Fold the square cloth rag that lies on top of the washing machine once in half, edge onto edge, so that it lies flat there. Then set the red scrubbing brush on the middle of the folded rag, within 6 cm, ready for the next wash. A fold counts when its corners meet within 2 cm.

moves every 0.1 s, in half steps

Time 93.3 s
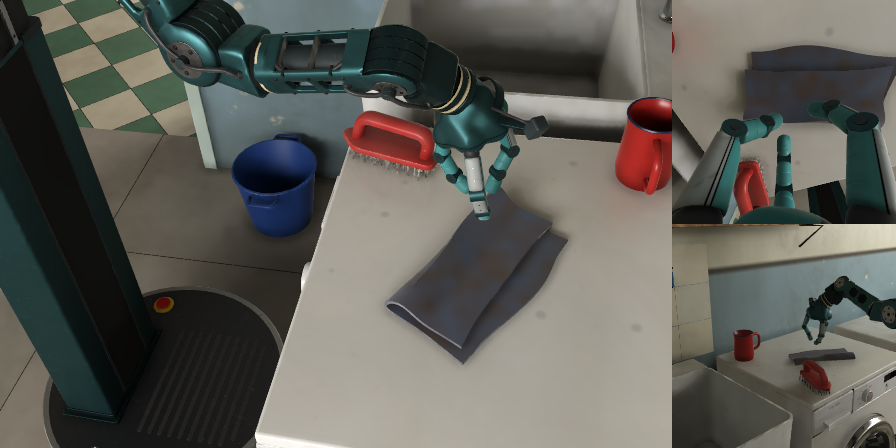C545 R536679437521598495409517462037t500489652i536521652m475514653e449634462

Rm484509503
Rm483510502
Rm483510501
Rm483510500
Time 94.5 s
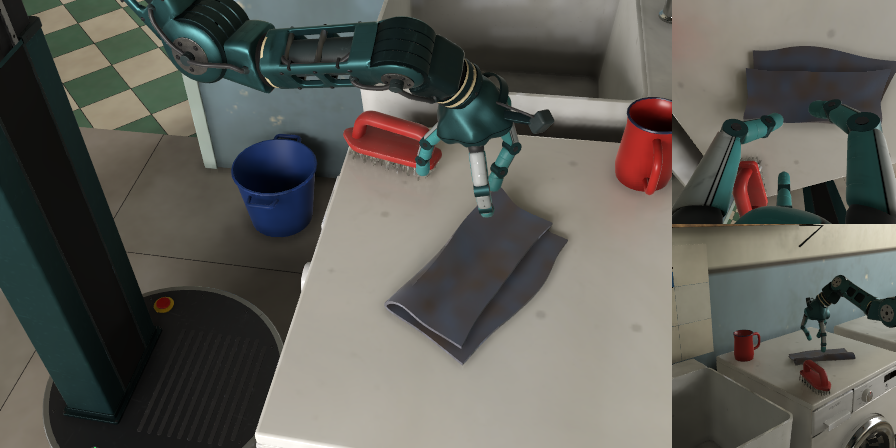C545 R537678439517598492410512457084t500490652i536521652m415549644e451633463

R532486543475480521500m491505495
R537484549470476524500m494504496
R538484551468474526500m495503496
R536484550468474524500
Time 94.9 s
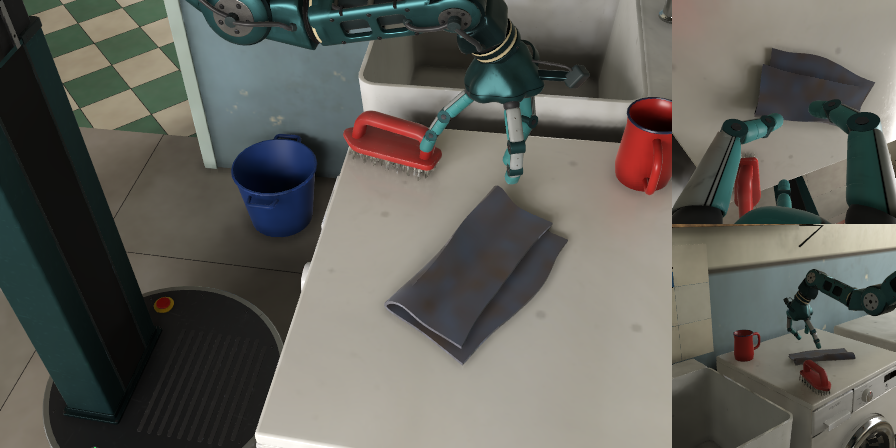C545 R544675449502596472420485442090t500490652i536521652m406554639e463624469

R535484548468476524500
R533484546471478523500
R529486539476482517500
R521492529483486513500
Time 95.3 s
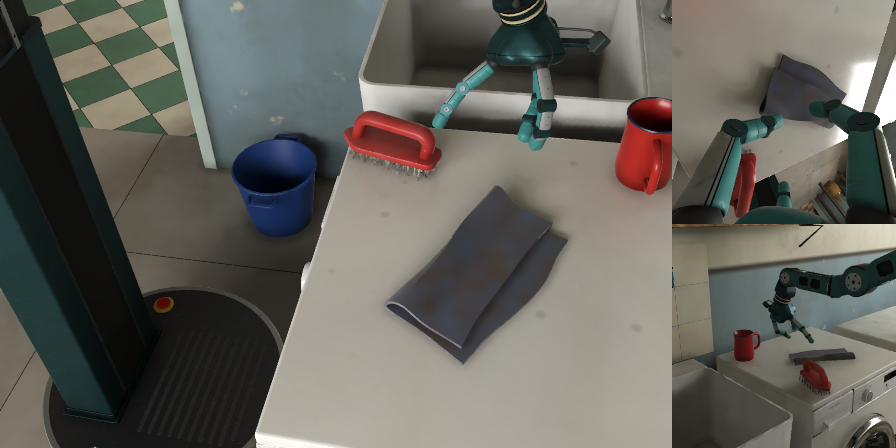C545 R551672457494588453433461436091t500490652i536521652m405555637e476609478

R511496515490492508500
hold
hold
hold
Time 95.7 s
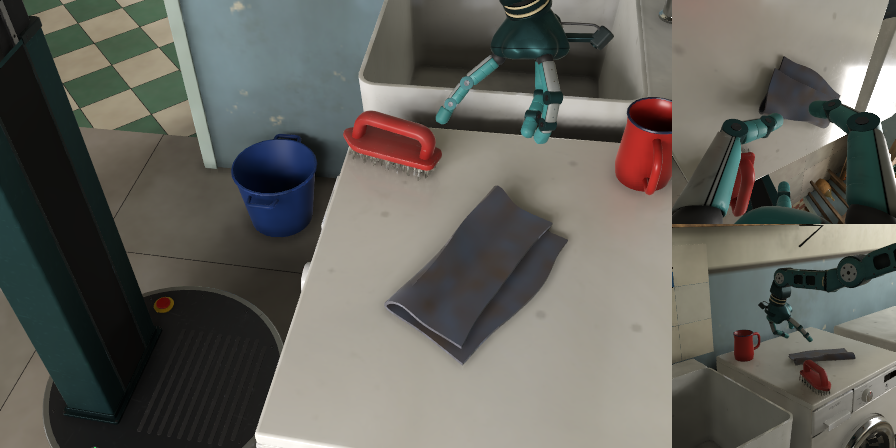C545 R551672458493586450436458436091t500490652i536521652m405555637e479602480

hold
R500510502e496518499
R500524502e496532499
R500540500e498542500
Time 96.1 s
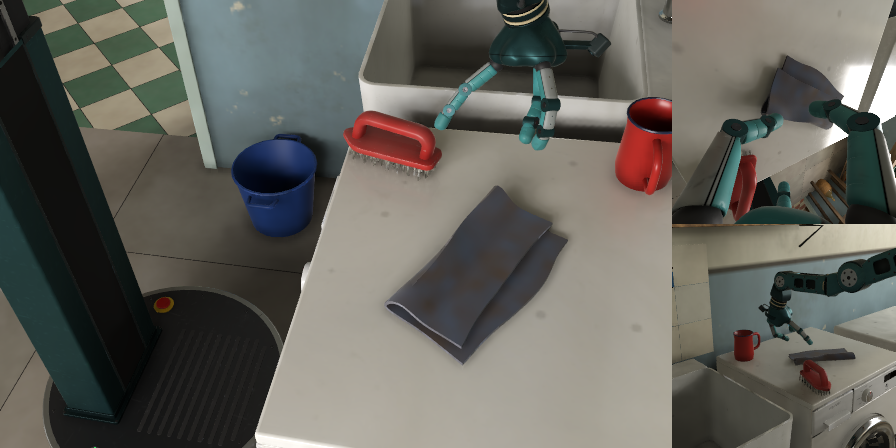C545 R551675458493587450436458436091t500490652i536521652m405555637e479606480

R502548498e500542498
R500556498e502540498
R500554500e502538498
R500548500e500542500
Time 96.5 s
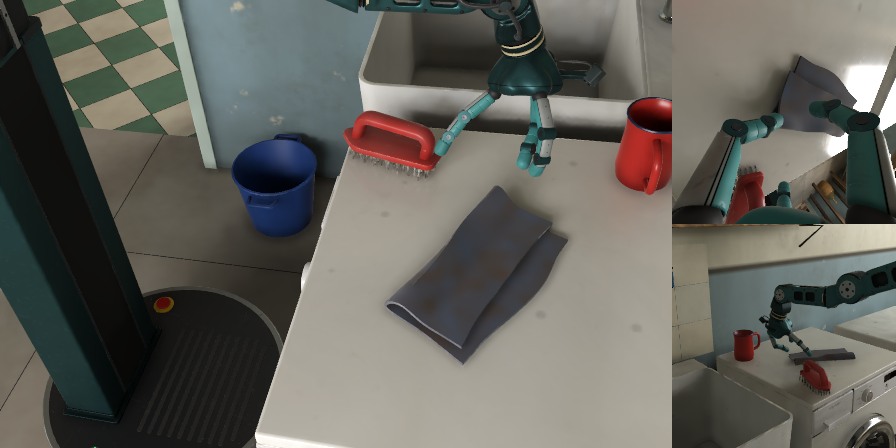C545 R551687458493587450435458436091t500490652i536521652m405555637e479615480

R500544500e498546500
R500542500e498548500
R500536500e496554499
R500520500e496542499
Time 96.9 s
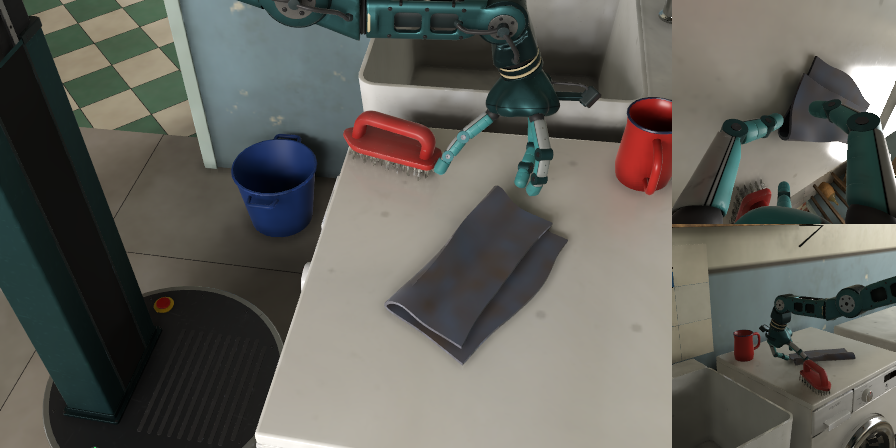C545 R551695458493587450436458436091t500490652i536521652m405555637e479625480

R500506500e496516499
hold
hold
hold
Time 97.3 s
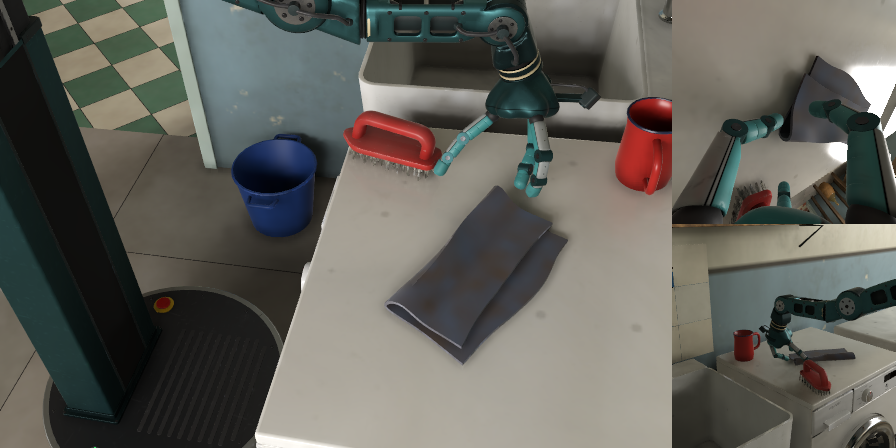C545 R551695458493587450435458436091t500490652i536521652m405555637e479627480

hold
R497510495
R492520490
R488524487
R489520485
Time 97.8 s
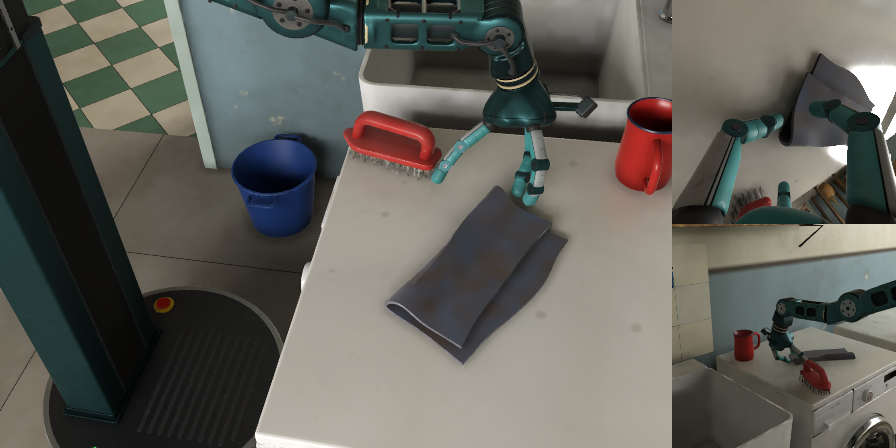C545 R550699457493587450436458436091t500490652i536521652m405555637e478629479

R487514485
R488504487
R491502492
R495502495t500500501
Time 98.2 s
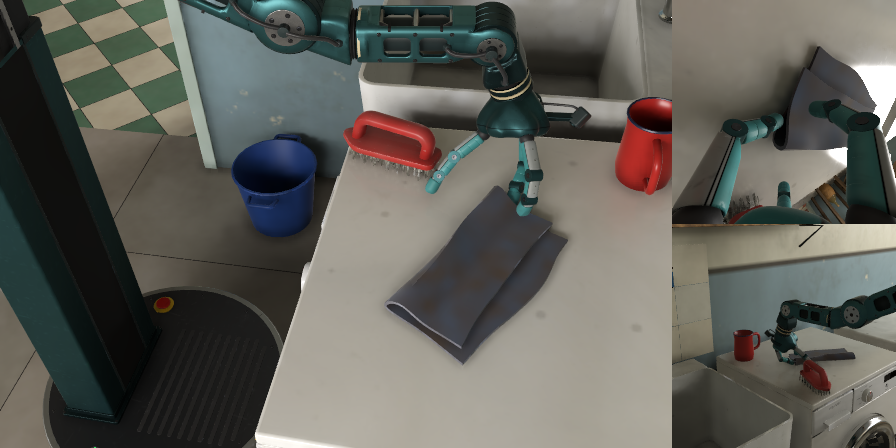C545 R548700454493587450436458436091t500490652i536521652m405555637e475634478

hold
R500500498t500499501
Rt500498501
Rt500497501
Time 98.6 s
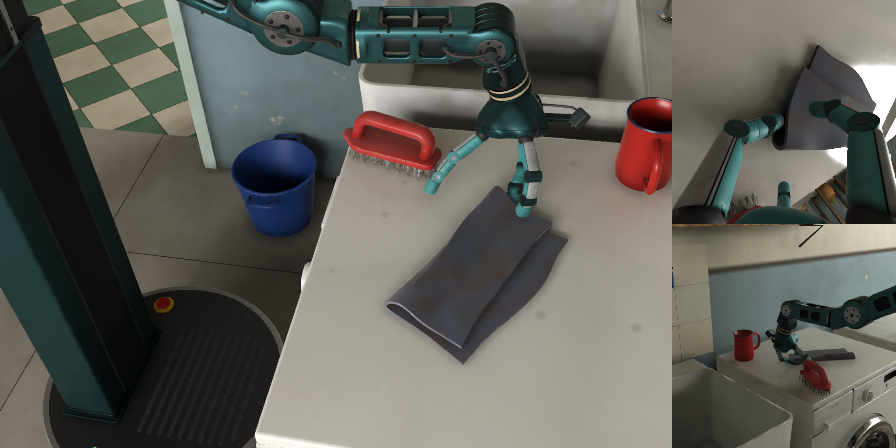C545 R548700454493587450436458436091t500490652i536521652m405555637e475634478

hold
R494500499t500496501
R490498498
R489498496
R489500492t500500501
